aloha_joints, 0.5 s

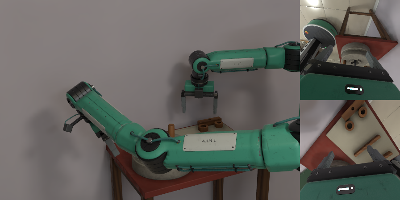R joints 85 36 -85 83 -101 93 -72, 691 -240 136, 6 -11 -99, -89 -47 0, 110. L joints 76 18 -51 41 -100 107 -104, 761 208 156, -23 -35 -91, 82 -57 1, 110. Torso joints 530. Camera -266 1311 921, 57 -73 -38, -80 -60 -3
[1.330, 0.315, -0.897, 0.715, -1.753, 1.876, -1.808, 1.00, 1.479, 0.632, -1.488, 1.441, -1.768, 1.624, -1.253, 1.00, 0.530]

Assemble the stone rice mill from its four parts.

[1.331, 0.315, -0.897, 0.714, -1.754, 1.876, -1.809, 1.00, 1.422, 0.778, -1.525, 1.367, -1.836, 1.436, -1.855, 1.00, 0.530]
